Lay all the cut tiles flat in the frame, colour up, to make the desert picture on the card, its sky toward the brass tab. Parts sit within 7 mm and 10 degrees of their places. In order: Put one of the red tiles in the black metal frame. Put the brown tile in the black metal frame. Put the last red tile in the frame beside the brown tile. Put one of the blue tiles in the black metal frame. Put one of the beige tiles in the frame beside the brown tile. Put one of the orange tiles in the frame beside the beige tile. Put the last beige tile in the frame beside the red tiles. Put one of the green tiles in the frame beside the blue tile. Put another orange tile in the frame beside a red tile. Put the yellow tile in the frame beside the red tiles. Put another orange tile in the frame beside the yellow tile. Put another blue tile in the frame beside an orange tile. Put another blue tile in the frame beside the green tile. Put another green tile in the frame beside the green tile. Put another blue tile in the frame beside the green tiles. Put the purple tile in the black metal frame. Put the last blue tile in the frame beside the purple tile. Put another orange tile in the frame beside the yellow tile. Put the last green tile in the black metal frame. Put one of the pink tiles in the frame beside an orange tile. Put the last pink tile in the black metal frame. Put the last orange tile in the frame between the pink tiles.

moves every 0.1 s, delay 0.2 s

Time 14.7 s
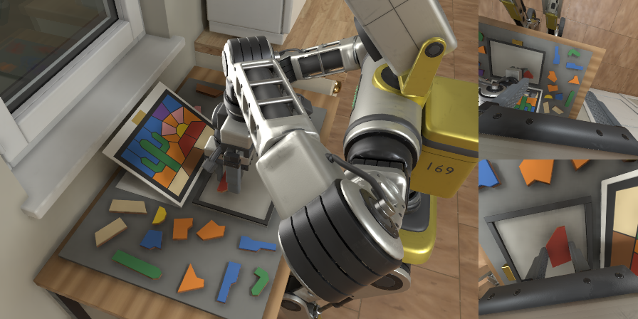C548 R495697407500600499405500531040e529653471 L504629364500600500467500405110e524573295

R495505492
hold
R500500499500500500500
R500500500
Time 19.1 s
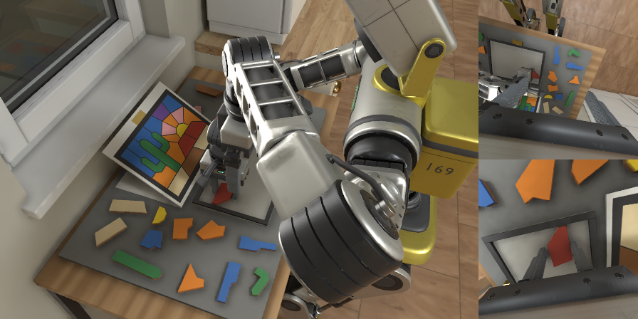C548 R493702402500600500406500533046e529658463 L504629364500600500467500405110e524573295

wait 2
R500493500500500500504
R501487501
R502487507500496500500
R504491514501492499496
R504494518500487499500
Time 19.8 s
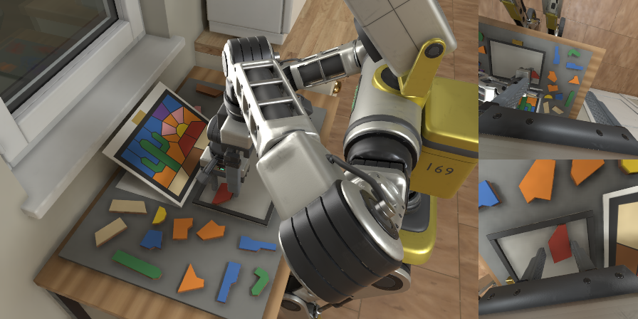C548 R493699402500600500405500532050e529657464 L504629364500600500467500405110e524573295

R505496519500483500500
R505497520500481500500
R504497520500480500500
R503498519500480500500
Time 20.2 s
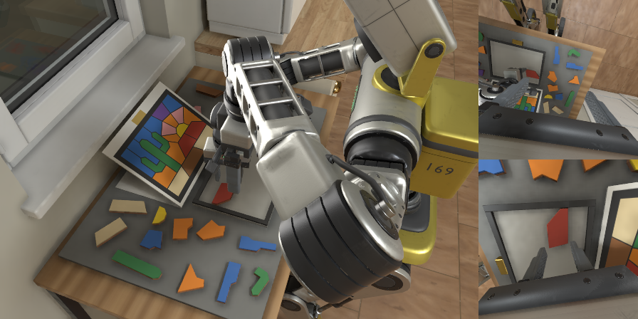C548 R495696410500600500401500512046e530655470 L504629364500600500467500405110e524573295

R503499518500480500500
R504499518500481499500
R503498518500481500500
R503498518500480500500
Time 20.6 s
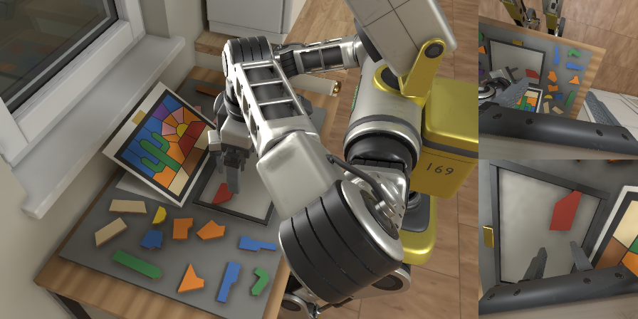C548 R496695418500600500402500482046e532653479 L504629364500600500467500405110e524573295

R503498518500480500500
R502499517500481500500
R501499516500481500500
R502498516501481500500
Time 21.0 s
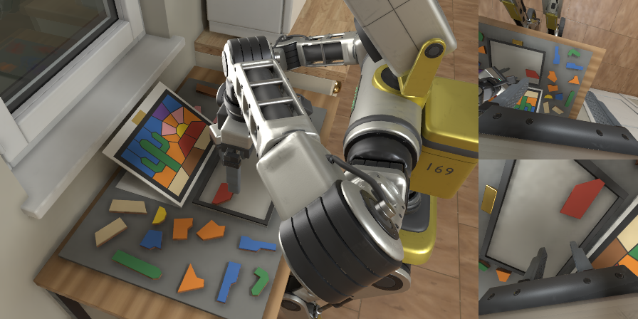C548 R497694426500600500411500454046e535650486 L504629364500600500467500405110e524573295

R503498516501481499500
R502499516500480499500
R501499516500480500500
R501499516500481500500
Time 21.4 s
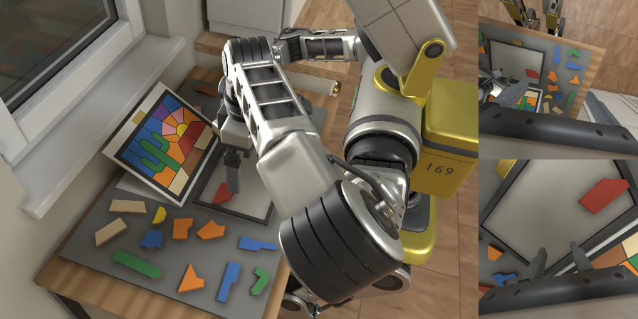C548 R498694433500600501428501431046e537647492 L504629364500600500467500405110e524573295

R501499516500481500500
R501499516500480500500
R501499516500480500500
R500499515500481500500
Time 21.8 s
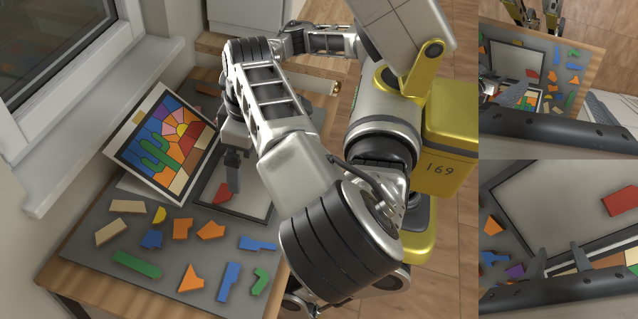C548 R499693440500600501451501413046e541645497 L504629364500600500467500405110e524573295

R500500515500481500500
R500500515500480500500
R499500515500480499500
R499500515500481500500
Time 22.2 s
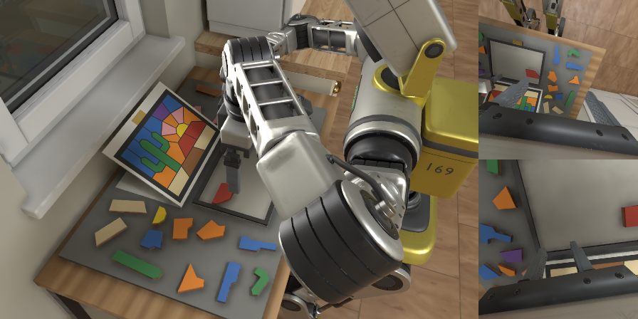C548 R499693446500600501475500403046e544643501 L504629364500600500467500405110e524573295

R500500514500481500500
R500500514500480500500
R499500514500480500500
R499500515500481500500
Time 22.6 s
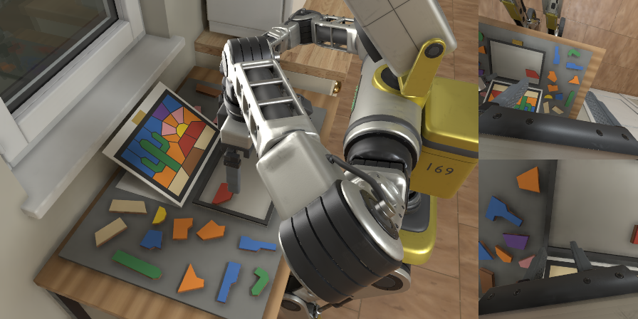C548 R498693453500600500508500400046e547641505 L504629364500600500467500405110e524573295

R499500515500481500500
R498500515500480500500
R498500514500480500500
R498500515500481500500
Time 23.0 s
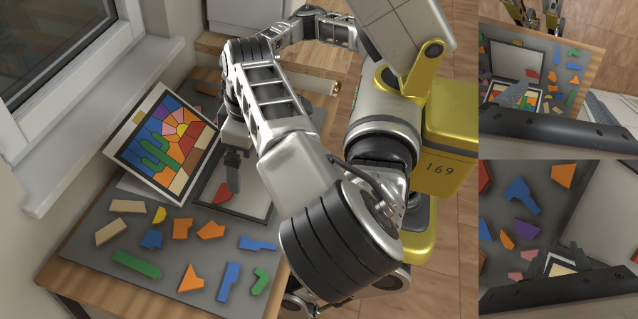C548 R498693459500600500536500407046e550639508 L504629364500600500467500405110e524573295

R498500515500481500500
R498500514500480500500
R498500513500480500500
R498499514500481500500
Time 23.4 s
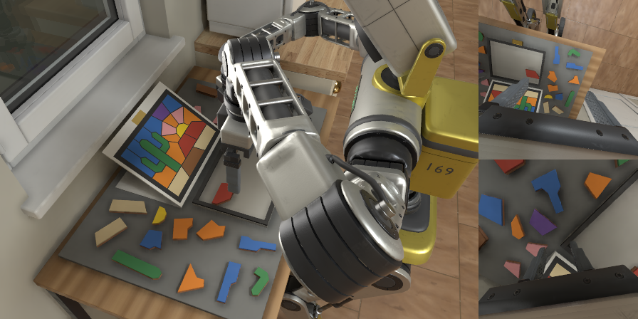C548 R497693465500600500562500421046e553637510 L504629364500600500467500405110e524573295

R498499516500481500500
R497500515500480500500
R497500515500480500500
R496499515500481500500
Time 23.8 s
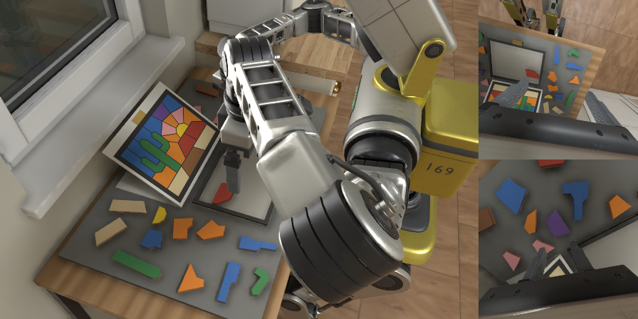C548 R496693472500600500582500443046e555636512 L504629364500600500467500405110e524573295

R496499515500481500500
R496500515501480500500
R497501515501480500500
R496501515500480500500
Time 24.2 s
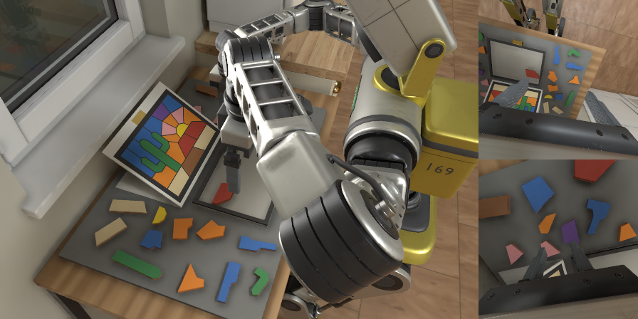C548 R494693478500600500595500469046e557634513 L504629364500600500467500405110e524573295

R495500515500481500500
R494500515500481500500
R494501515500480500500
R494501515500480500500
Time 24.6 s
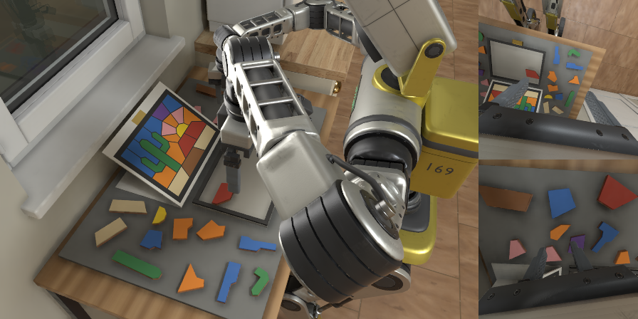C548 R492693484500600501600500498046e558633514 L504629364500600500467500405110e524573295

R494500515500480500500
R493501515500481500500
R493502514500481500500
R493502514500480500500
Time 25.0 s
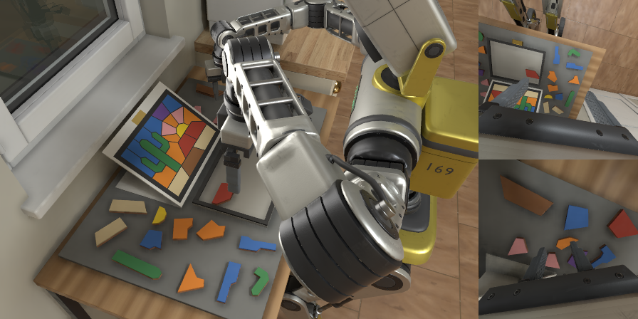C548 R489693491500600500596500527046e558633514 L504629364500600500467500405110e524573295

R492501515501480500500
R492502515501480500500
R491502515500480500500
R489502516500481500500
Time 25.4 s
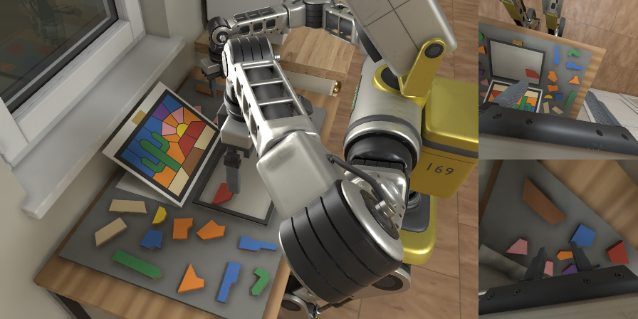C548 R486694497500600501584500554046e556632513 L504629364500600500467500405110e524573295

R488502516500481500500
R488503516500480500500
R487503515500480500500
R488504514500483500500
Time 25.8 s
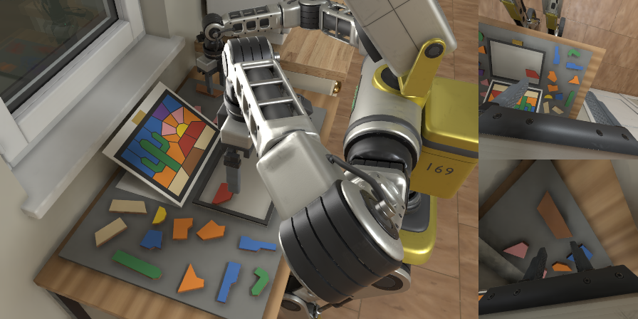C548 R481695504500600500565500576046e553632511 L504629364500600500467500405110e524573295

R488504512501486500500
R489505511501490500500
R491506509500494500500
R494507506
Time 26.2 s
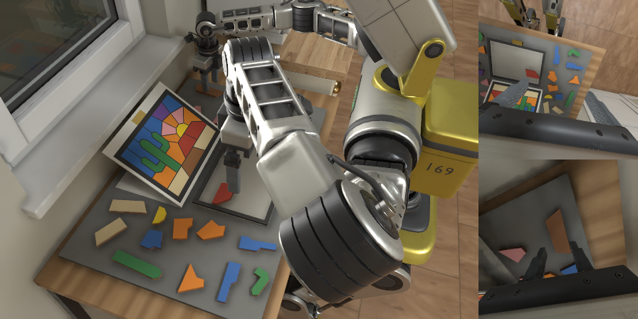C548 R476697510500600500546499589046e548633508 L504629364500600500467500405110e524573295

R496506503
R498504501
hold
R500500500
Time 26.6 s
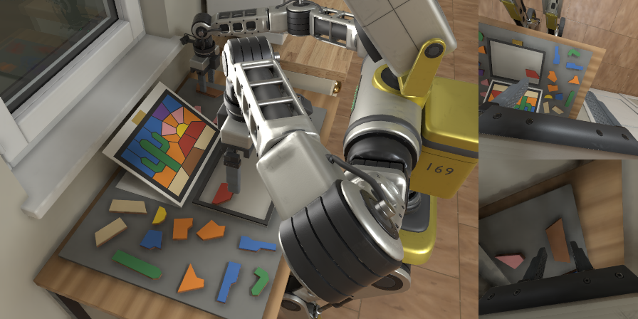C548 R474699512501600500542500591046e544634505 L504629364500600500467500405110e524573295

hold
hold
R500502501500500501500
R500504501
R501506500
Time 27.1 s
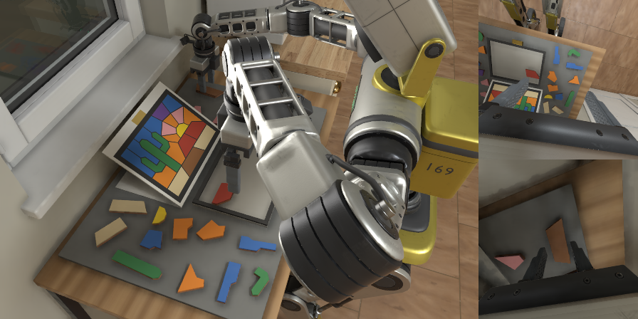C548 R474700512500600500542500591046e544634505 L504629364500600500467500405110e524573295

R500506499
R501507500
R501506500
R501505500
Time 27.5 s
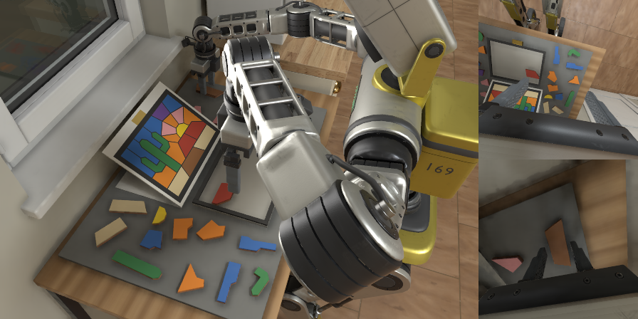C548 R474702512500600500543500591046e545635505 L504629364500600500467500405110e524573295

R500504500
hold
hold
hold
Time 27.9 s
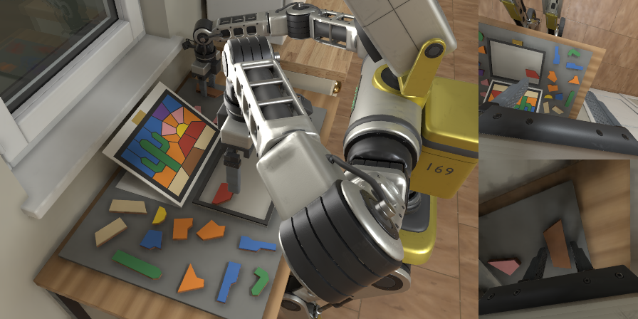C548 R474704512500600500543500591046e545636504 L504629364500600500467500405110e524573295

R500500500500500500497
hold
R500500500500500500497
hold
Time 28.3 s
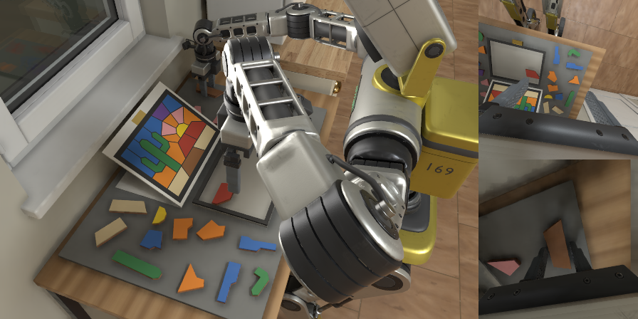C548 R474704512500600500543500591043e545636504 L504629364500600500467500405110e524573295

R500500500500500500497
hold
R500500500500500500497
hold
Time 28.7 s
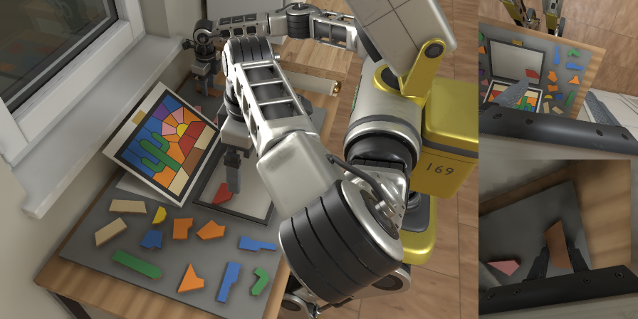C548 R474704512500600500542500591037e545636504 L504629364500600500467500405110e524573295

R500500500500500500497
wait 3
R499493500
R500487499
R504484496500503500500
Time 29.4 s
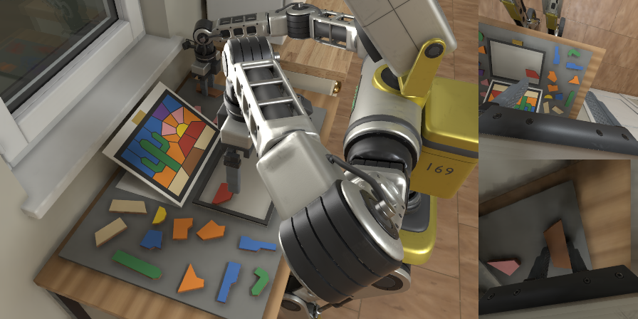C548 R474704512500600500542500591034e545636504 L504629364500600500467500405110e524573295

R509486494500506500500
R511488493500512500500
R512492491499517500500
R511495489499519500500
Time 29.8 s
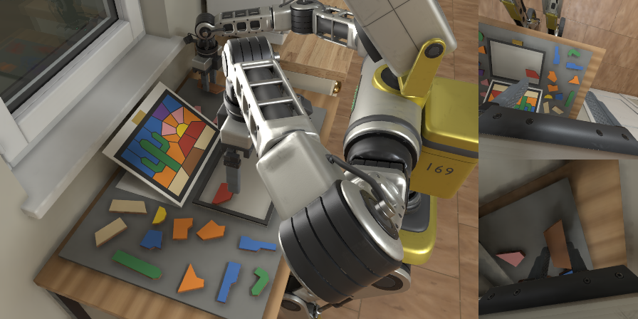C548 R476698510499600500548500588034e547633507 L504629364500600500467500405110e524573295

R511497489500519500500
R510497489500519500500
R510498488500520500500
R509498488500520500500
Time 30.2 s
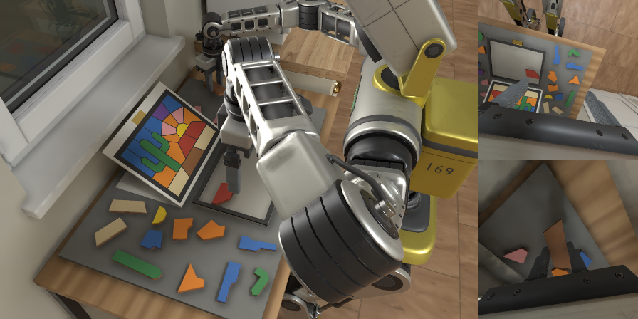C548 R481696506499600500571500571034e552633511 L504629364500600500467500405110e524573295

R508498488499519500500
R507498489499519500500e504497503
R507499489500520499500
R507499488500520499500
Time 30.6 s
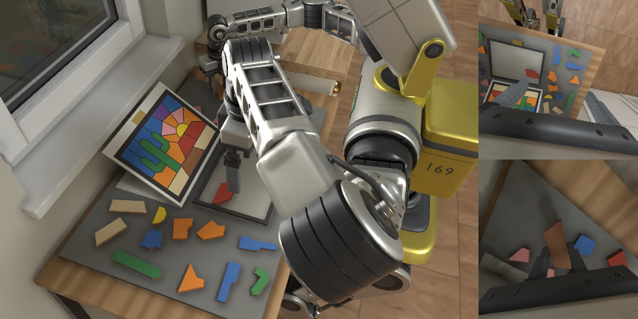C548 R485695501499600500588501547034e556633513 L504629364500600500467500405110e524573295

R507499488499519500500
R506498489499519500500
R506498489500520500500
R506498488500520500500
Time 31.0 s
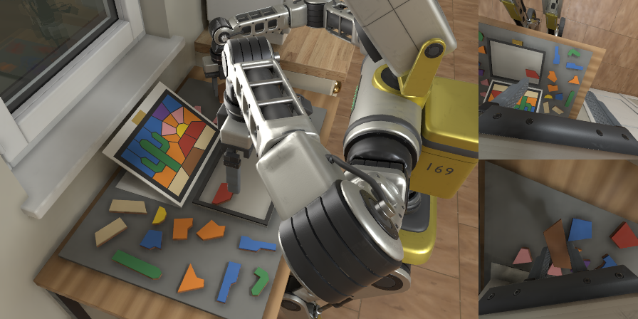C548 R488694496499600500598501520034e557632514 L504629364500600500467500405110e524573295

R506499489500519500500
R505499489500519500500
R504499489500520500500
R504499489500520500500
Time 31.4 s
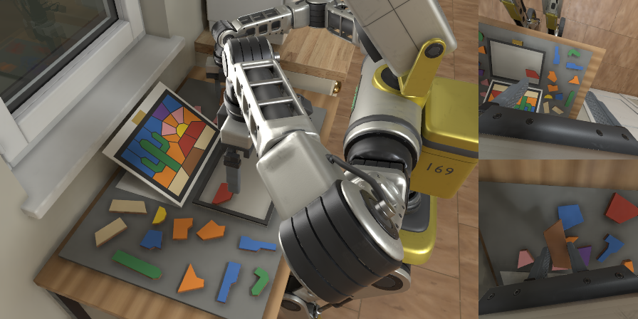C548 R490694491499600500600501491034e559633514 L504629364500600500467500405110e524573295

R504499489500519500500
R504500489499519500500
R503500489499520500500
R503500489500520500500
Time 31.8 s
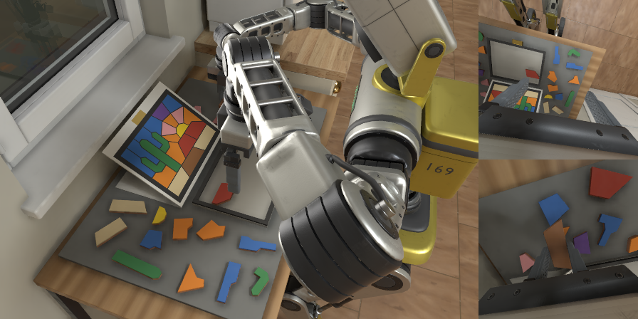C548 R492693486499600500593501462034e559633514 L504629364500600500467500405110e524573295

R502499489500519500500
R503499489500519500500
R503499489500520500500
R503499488500520500500
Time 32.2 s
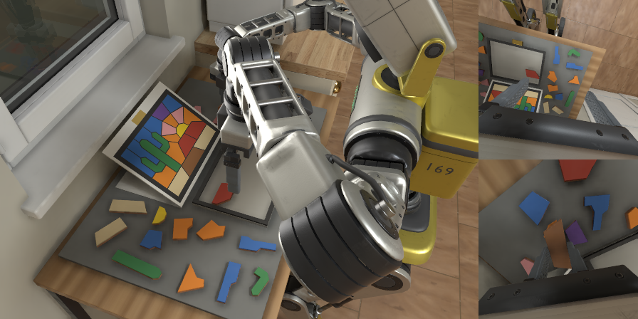C548 R493693482499600500578500437034e558634514 L504629364500600500467500405110e524573295

R502499488500519500500
R502500489500519500500
R503500489499519500500
R503500488499520500500
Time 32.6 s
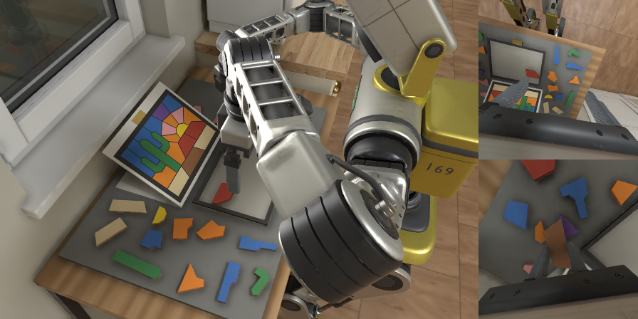C548 R495693477499600500556501417034e557635513 L504629364500600500467500405110e524573295

R502500488500520500500
R501500489500519500500
R500500489500519500500
R501501489500520499500
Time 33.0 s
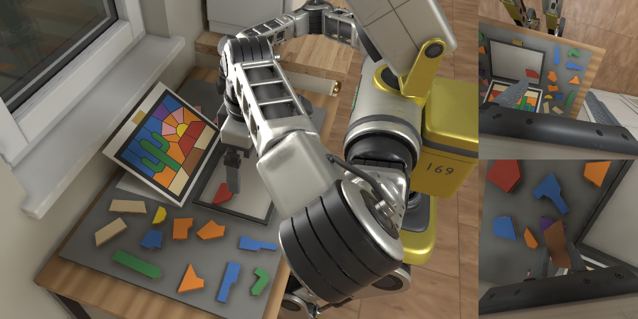C548 R496693472499600500530500405034e556637512 L504629364500600500467500405110e524573295

R501501488500520499500e494500496
R501500488500519500500
R500499489500519501500
R500500489500520500500
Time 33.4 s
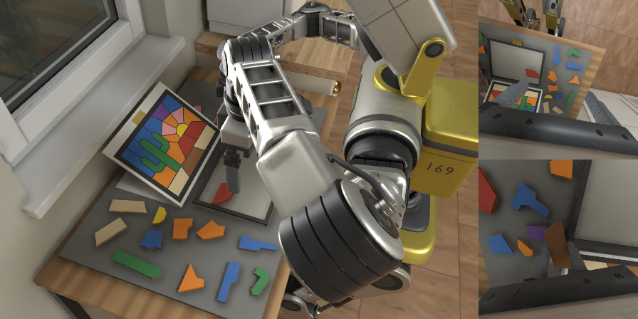C548 R496693467500600500501500400034e554638511 L504629364500600500467500405110e524573295

R499500488500520500500
R499500488500519500500
R500500488500519500500
R500500489500520500500
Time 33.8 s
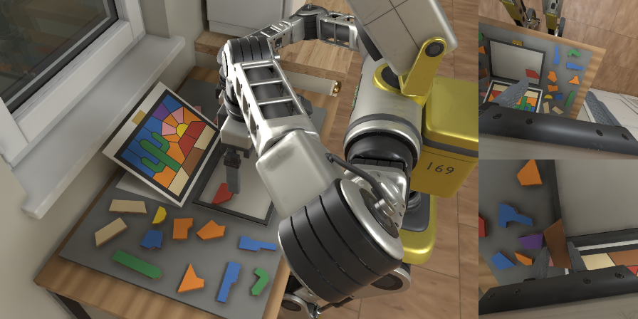C548 R496693462499600500472500404034e552639509 L504629364500600500467500405110e524572295

R500501489499520500500
R500501488499519500500
R500500488500519500500
R500500488500519500500
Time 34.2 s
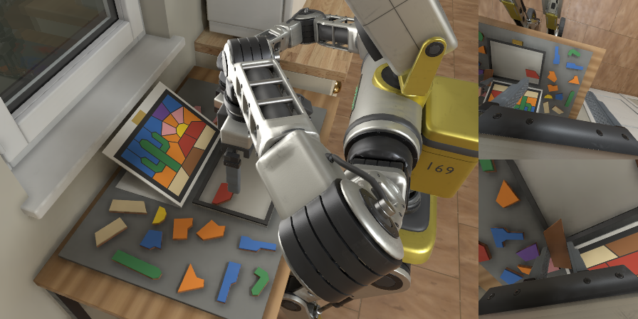C548 R496694457500600500445499416034e550641506 L504629364500600500467500405110e524572295

R500500488500520500500
R499500488500520500500
R498500487500519500500
R498501487500519500500
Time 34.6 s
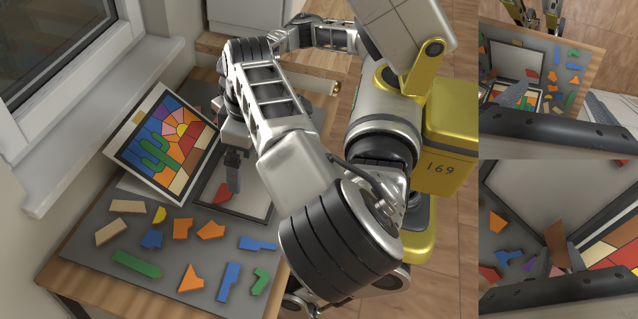C548 R496694452499600500423500436034e547643504 L504629364500600500467500405110e524572295

R498501487500519500500
R498501487500520500500
R498501486500520500500
R498501486500520500500
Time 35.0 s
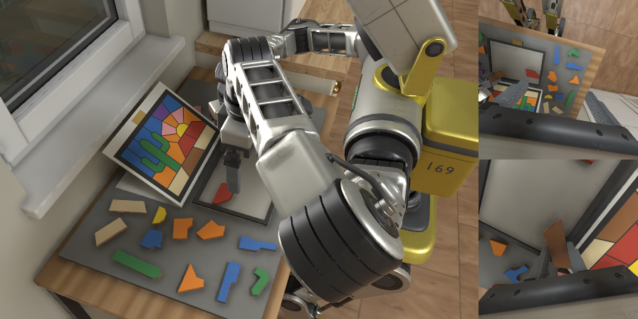C548 R495694446499600500408500460034e544645500 L504629364500600500467500405110e524572295

R497502486500519500500
R497502486499519500500
R497502486499519500500
R496502485500520500500
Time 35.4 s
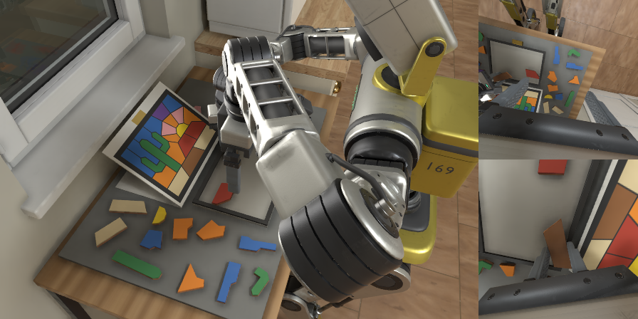C548 R494695440500600500401500489034e541648495 L504629364500600500467500405110e524572295

R496503485500519500500
R496503486500518500500
R496503488500516500500
R496503488500511500500
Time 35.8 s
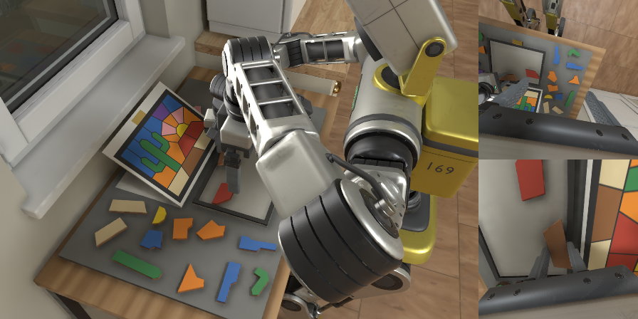C548 R493696434500600500402500517034e538651490 L504629364500600500467500405110e524572295

R497504490500507500500
R498505492
R499505495
R499503497
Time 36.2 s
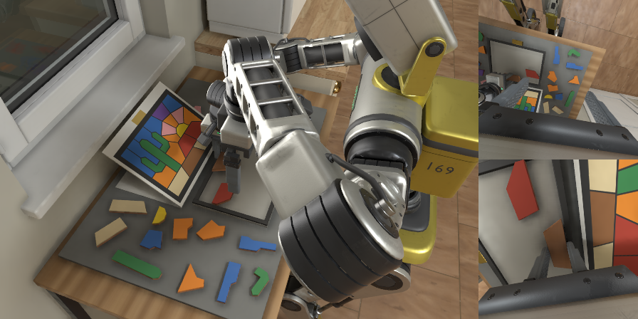C548 R491697430500600500405500532034e536652486 L504629364500600500467500405110e524572295

hold
R500500500
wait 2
R500501501
R499503501499501500500
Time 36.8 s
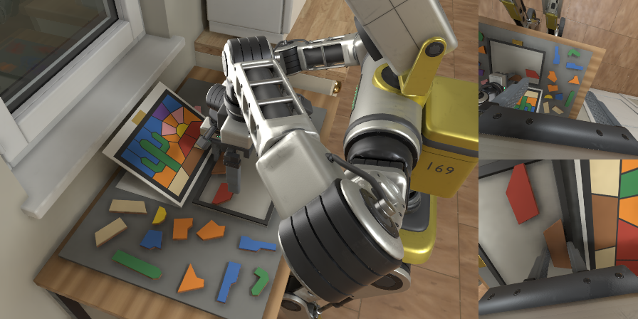C548 R491699428500600500405500532034e535653484 L504629364500600500467500405110e524572295

R499504501
R500504500
R500504500
R500504500
